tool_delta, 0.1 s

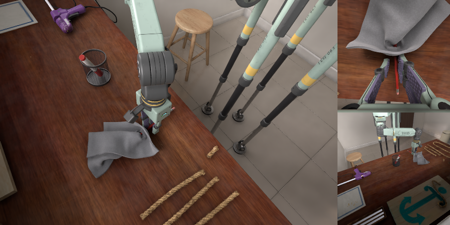R 2 544 297, 0 100 0, -66 0 75, 21. Camera 1312, 8 84 54, 100 -10 0

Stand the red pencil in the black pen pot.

R500500500500500500493
